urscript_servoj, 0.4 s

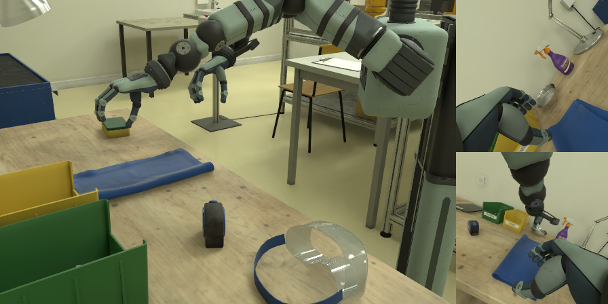R joints 111 7 73 85 23 -5 -29, 506 187 1056, -20 50 -84, 78 60 18, 50, tips 13 8 104, 17 70 105, 3 70 105, -10 71 102. L joints 124 -17 -42 84 -6 2 46, 673 388 1054, 31 23 -92, -75 -54 -38, 50, tips 13 -8 105, 18 -70 105, 3 -71 105, -11 -71 102. Torso joints 726. Camera 276 1267 1363, 16 -91 -38, -98 -18 1
servoj([1.9345, 0.1225, 1.2703, 1.4855, 0.3960, -0.0809, -0.5002]) # right
rq_move(98) # right
set_thumb([0.013, 0.008, 0.104]) # right
set_index([0.017, 0.070, 0.105]) # right
set_middle([0.003, 0.070, 0.105]) # right
set_ring([-0.010, 0.071, 0.102]) # right
servoj([2.1641, -0.3013, -0.7318, 1.4672, -0.1109, 0.0272, 0.8008]) # left
rq_move(97) # left
set_thumb([0.013, -0.008, 0.105]) # left
set_index([0.018, -0.070, 0.105]) # left
set_middle([0.003, -0.071, 0.105]) # left
set_ring([-0.011, -0.071, 0.102]) # left
set_torso([0.726])

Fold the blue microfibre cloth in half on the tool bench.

servoj([1.9356, 0.1250, 1.2703, 1.4885, 0.3959, -0.0847, -0.5008]) # right
rq_move(97) # right
set_thumb([0.012, 0.008, 0.104]) # right
set_index([0.017, 0.071, 0.105]) # right
set_middle([0.003, 0.071, 0.106]) # right
servoj([2.1667, -0.3046, -0.7311, 1.4709, -0.1124, 0.0246, 0.8002]) # left
rq_move(96) # left
set_middle([0.004, -0.071, 0.105]) # left
